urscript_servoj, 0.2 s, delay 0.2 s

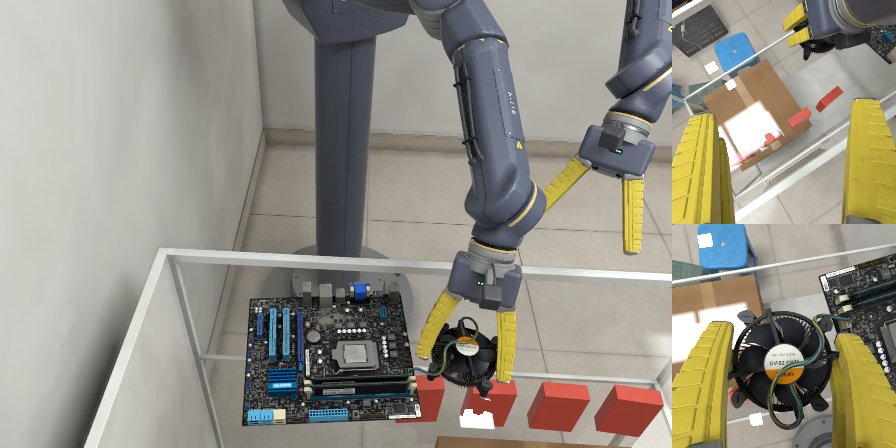R joints 97 -23 132 57 28 41 29, 837 -276 29, 35 -39 -85, -75 -67 0, 89. L joints 103 11 -121 65 141 -37 165, 798 -61 149, 33 -57 -75, -87 -50 0, 110. Camera 1157 -669 747, -63 36 -69, 48 88 2
servoj([1.6933, -0.4096, 2.2994, 0.9921, 0.4865, 0.7094, 0.5124]) # right
rq_move(48) # right
servoj([1.7986, 0.1850, -2.1117, 1.1362, 2.4589, -0.6385, 2.8806]) # left
rq_move(0) # left

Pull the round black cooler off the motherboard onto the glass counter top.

servoj([1.6878, -0.4091, 2.2973, 0.9888, 0.4870, 0.7082, 0.5149]) # right
rq_move(5) # right
